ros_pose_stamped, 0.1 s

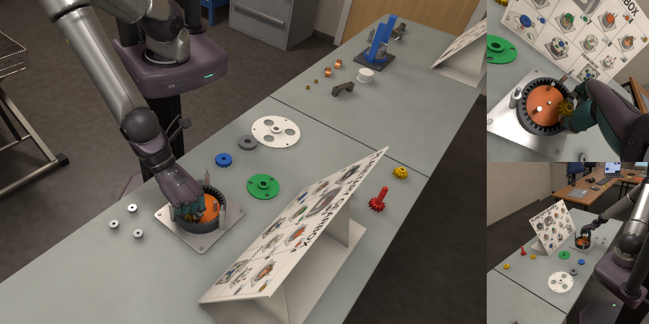R 476 -150 836, 2 1 -100, 96 29 2, 17, tips 15 25 124, 15 69 125, 6 45 63, -10 42 56, -22 42 51. Base. Camera 941 -363 1518, -56 43 -71, 56 83 7
pose: {position: {x: 0.4763, y: -0.1500, z: 0.8358}, orientation: {x: 0.594, y: 0.804, z: 0.010, w: 0.002}}
gripper: {position: 0.0168}
thumb: {thumb_x: 0.0153, thumb_y: 0.0250, thumb_z: 0.1241}
index: {index_x: 0.0150, index_y: 0.0690, index_z: 0.1251}
middle: {middle_x: 0.0063, middle_y: 0.0446, middle_z: 0.0629}
ring: {ring_x: -0.0099, ring_y: 0.0422, ring_z: 0.0559}
little: {little_x: -0.0218, little_y: 0.0417, little_z: 0.0508}
base: {forward: 0.0000, left: 0.0000, turn_left: 0.000}

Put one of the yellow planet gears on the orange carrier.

pose: {position: {x: 0.4763, y: -0.1497, z: 0.8281}, orientation: {x: 0.594, y: 0.804, z: 0.010, w: 0.003}}
gripper: {position: 0.0017}
thumb: {thumb_x: 0.0153, thumb_y: 0.0420, thumb_z: 0.1191}
index: {index_x: 0.0169, index_y: 0.0524, index_z: 0.1210}
ring: {ring_x: -0.0100, ring_y: 0.0424, ring_z: 0.0558}
little: {little_x: -0.0214, little_y: 0.0417, little_z: 0.0506}
